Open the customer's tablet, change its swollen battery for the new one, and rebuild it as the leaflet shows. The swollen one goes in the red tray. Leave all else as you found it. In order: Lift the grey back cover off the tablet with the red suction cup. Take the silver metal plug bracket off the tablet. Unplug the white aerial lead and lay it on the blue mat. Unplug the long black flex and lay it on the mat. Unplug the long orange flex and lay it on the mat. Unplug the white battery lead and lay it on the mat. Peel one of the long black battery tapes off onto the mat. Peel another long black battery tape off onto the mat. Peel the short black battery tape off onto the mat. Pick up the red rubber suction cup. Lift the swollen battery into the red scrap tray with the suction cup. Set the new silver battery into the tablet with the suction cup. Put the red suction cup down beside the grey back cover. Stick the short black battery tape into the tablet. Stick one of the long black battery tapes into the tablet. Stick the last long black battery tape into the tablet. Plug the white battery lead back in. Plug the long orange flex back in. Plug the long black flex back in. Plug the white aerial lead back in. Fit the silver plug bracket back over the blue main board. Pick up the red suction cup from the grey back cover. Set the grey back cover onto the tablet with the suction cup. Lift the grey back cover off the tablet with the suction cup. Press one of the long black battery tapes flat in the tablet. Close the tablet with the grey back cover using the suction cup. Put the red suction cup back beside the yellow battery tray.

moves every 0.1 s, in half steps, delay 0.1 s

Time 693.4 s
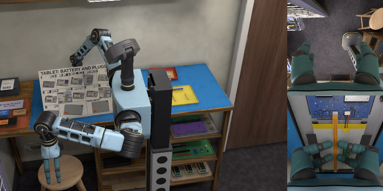C536 R396842752499600502523502403007t519488610i519512610m481510609r481488610e442734718 L421758488500600502484498599112t519566631i519434631m481434631r481566631e492725487

Rr500501499
Rr500501499
hold
hold
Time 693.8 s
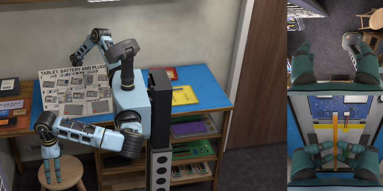C536 R396841752499600501523502403005t519489609i519511609m481510609r481489609e443733717 L421758488499600502484498599112t519566631i519434631m481434631r481566631e492725487

R510488503
R521480506501502498500
R537478511
R549482515
R559488518
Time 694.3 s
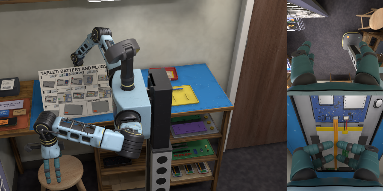C536 R400838753499600502522502403005t519489609i519511609m481510609r481489609e445730717 L421758488500600502484498599112t519566631i519434631m481434631r481566631e492725487

R565492520
R568494520
R570494521
R573496520
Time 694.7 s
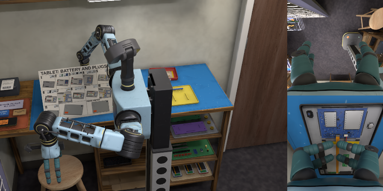C536 R412837757499600502522502403005t519489609i519511609m481510609r481489609e451727717 L421758488500600502484498599112t519566631i519434631m481434631r481566631e492725487

R571496522
R571496522
R571496522
R573496520
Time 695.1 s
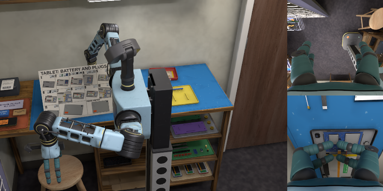C536 R422836760499600502522502403005t519489609i519511609m481510609r481489609e457725718 L421758488500600502484498599112t519566631i519434631m481434631r481566631e492725487

R573498520
R573500520
R571502522
R570502521
